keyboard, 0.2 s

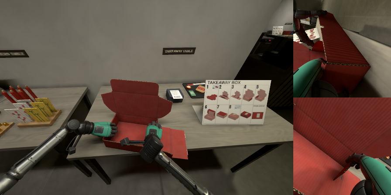R 21 518 292, 2 99 16, 13 -16 98, 96, tips 15 -26 114, 21 119 115, 4 121 117, -12 121 113, -28 117 92. L -213 562 354, 10 84 53, -99 2 16, 5, tips 15 -39 123, 21 -59 124, 4 -60 125, -12 -62 121, -27 -61 109. Base. Head -5 35. Camera 1369, 0 63 78, 100 0 0

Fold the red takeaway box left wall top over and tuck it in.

R> middle 1 0 0 L> f1 x5
